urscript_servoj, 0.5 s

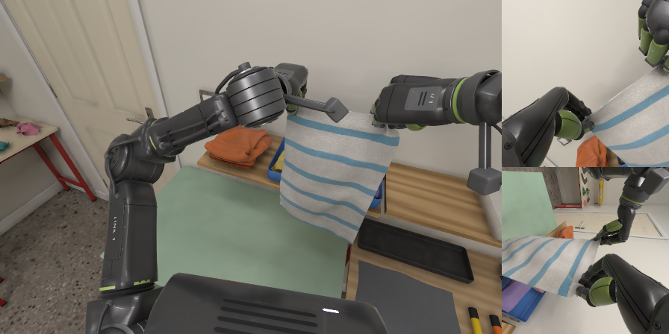R joints 115 28 -50 82 90 -86 -46, 503 -86 678, 77 0 -64, -1 100 -1, 0, tips 19 39 124, 21 56 126, 4 49 126, -12 47 121, -27 49 109. L joints 123 28 -65 97 57 -98 59, 506 98 674, 56 1 -83, -83 0 -56, 0, tips 17 -37 125, 25 -51 126, 4 -51 127, -12 -47 121, -28 -50 110. Torso joints 452. Base. Camera 29 4 923, 69 28 -67, 38 -93 0
servoj([2.0073, 0.4907, -0.8737, 1.4276, 1.5703, -1.5065, -0.7983]) # right
rq_move(255) # right
set_thumb([0.019, 0.039, 0.124]) # right
set_index([0.021, 0.056, 0.126]) # right
set_middle([0.004, 0.049, 0.126]) # right
set_ring([-0.012, 0.047, 0.121]) # right
set_little([-0.027, 0.049, 0.109]) # right
servoj([2.1427, 0.4917, -1.1368, 1.6884, 0.9942, -1.7020, 1.0228]) # left
rq_move(255) # left
set_thumb([0.017, -0.037, 0.125]) # left
set_index([0.025, -0.051, 0.126]) # left
set_middle([0.004, -0.051, 0.127]) # left
set_ring([-0.012, -0.047, 0.121]) # left
set_little([-0.028, -0.050, 0.110]) # left
set_torso([0.452])
set_base([0.000, 0.000, 0.0000])

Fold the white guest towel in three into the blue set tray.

servoj([2.0637, 0.4254, -0.8776, 1.2598, 1.5645, -1.5255, -0.8840]) # right
set_thumb([0.017, 0.060, 0.115]) # right
set_index([0.020, 0.042, 0.121]) # right
set_middle([0.004, 0.042, 0.122]) # right
set_little([-0.028, 0.049, 0.109]) # right
servoj([2.2054, 0.4077, -1.1433, 1.4302, 1.0809, -1.6991, 0.8915]) # left
set_thumb([0.017, -0.062, 0.115]) # left
set_index([0.020, -0.036, 0.119]) # left
set_middle([0.005, -0.043, 0.123]) # left
set_little([-0.028, -0.049, 0.110]) # left
set_base([0.000, 0.000, -0.0002])
